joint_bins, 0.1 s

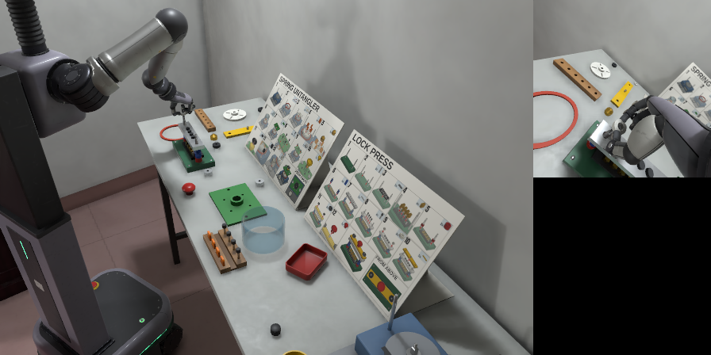R joints 121 23 35 121 52 56 -35, 474 -75 132, 8 16 -98, 87 -49 -1, 9, tips 15 24 91, 15 52 92, 6 37 55, -8 35 49. Torso joints 810. Base. Camera -559 -1214 887, 66 49 -57, 59 -81 -2

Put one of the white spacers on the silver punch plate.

126 127 128 127 127 128 129 0 128 128 128 128 128 128 128 128 128 128 128 128 128 128 128 128
